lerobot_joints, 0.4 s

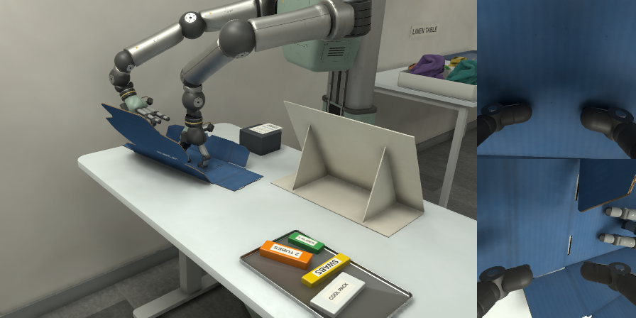R joints 82 13 -136 30 -57 69 -10, 610 -207 814, -32 48 -82, -54 62 57, 40, tips 0 -30 129, 23 101 130, 0 28 131, -23 100 131. L joints 84 4 -119 83 -59 -3 107, 483 -3 753, 1 -1 -100, -46 89 -1, 40, tips 0 29 128, 23 -102 130, 0 -28 130, -23 -101 130. Torso joints 745. Base. Camera 823 1363 1361, -32 -87 -38, -94 34 2
{"right_j1.pos": 81.8, "right_j2.pos": 13.3, "right_j3.pos": -136.0, "right_j4.pos": 30.0, "right_j5.pos": -56.6, "right_j6.pos": 69.2, "right_j7.pos": -10.3, "right_grip.pos": 32, "right_thumb_x.pos": 0.0, "right_thumb_y.pos": -29.5, "right_thumb_z.pos": 129.1, "right_index_x.pos": 23.0, "right_index_y.pos": 101.2, "right_index_z.pos": 130.5, "right_middle_x.pos": 0.0, "right_middle_y.pos": 27.9, "right_middle_z.pos": 130.7, "right_ring_x.pos": -23.0, "right_ring_y.pos": 100.4, "right_ring_z.pos": 131.2, "left_j1.pos": 83.7, "left_j2.pos": 4.3, "left_j3.pos": -119.2, "left_j4.pos": 82.9, "left_j5.pos": -59.3, "left_j6.pos": -3.2, "left_j7.pos": 106.7, "left_grip.pos": 32, "left_thumb_x.pos": 0.0, "left_thumb_y.pos": 29.4, "left_thumb_z.pos": 128.3, "left_index_x.pos": 23.0, "left_index_y.pos": -101.9, "left_index_z.pos": 129.9, "left_middle_x.pos": 0.0, "left_middle_y.pos": -28.3, "left_middle_z.pos": 130.0, "left_ring_x.pos": -23.0, "left_ring_y.pos": -101.3, "left_ring_z.pos": 130.4, "t1.pos": 745.3, "forward.pos": 0.0, "left.pos": 0.0, "turn_left.pos": 0.0}

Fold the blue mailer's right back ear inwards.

{"right_j1.pos": 78.9, "right_j2.pos": 10.0, "right_j3.pos": -130.9, "right_j4.pos": 23.9, "right_j5.pos": -51.1, "right_j6.pos": 61.5, "right_j7.pos": -7.8, "right_grip.pos": 32, "right_thumb_x.pos": 0.0, "right_thumb_y.pos": -29.4, "right_thumb_z.pos": 129.2, "right_index_x.pos": 23.0, "right_index_y.pos": 103.4, "right_index_z.pos": 128.2, "right_middle_x.pos": 0.0, "right_middle_y.pos": 28.7, "right_middle_z.pos": 130.3, "right_ring_x.pos": -23.0, "right_ring_y.pos": 103.4, "right_ring_z.pos": 128.2, "left_j1.pos": 82.4, "left_j2.pos": 3.7, "left_j3.pos": -120.1, "left_j4.pos": 81.2, "left_j5.pos": -58.5, "left_j6.pos": -3.2, "left_j7.pos": 105.7, "left_grip.pos": 52, "left_thumb_x.pos": 0.0, "left_thumb_y.pos": 35.4, "left_thumb_z.pos": 132.4, "left_index_x.pos": 23.0, "left_index_y.pos": -103.9, "left_index_z.pos": 127.9, "left_middle_x.pos": 0.0, "left_middle_y.pos": -46.1, "left_middle_z.pos": 136.4, "left_ring_x.pos": -23.0, "left_ring_y.pos": -103.3, "left_ring_z.pos": 128.4, "t1.pos": 744.2, "forward.pos": 0.0, "left.pos": -0.1, "turn_left.pos": 0.0}
